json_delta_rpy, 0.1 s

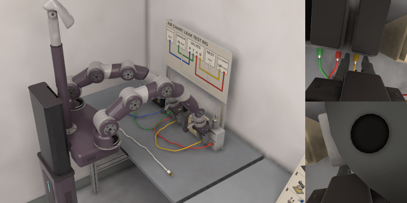R 597 -280 50, 26 -1 -97, 1 -100 1, 32. L 595 -52 51, 26 0 -96, 1 -100 1, 32. Base. Camera -613 -1555 1438, 47 69 -55, 83 -56 0

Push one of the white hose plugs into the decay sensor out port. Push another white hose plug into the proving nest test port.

{"right": {"position": {"x": -3.3, "y": 0.0, "z": 12.9}, "rotation": {"roll": 0.0, "pitch": 0.1, "yaw": -0.5}}, "left": {"position": {"x": -2.8, "y": 0.6, "z": 13.1}, "rotation": {"roll": 0.0, "pitch": 0.0, "yaw": 0.5}}}
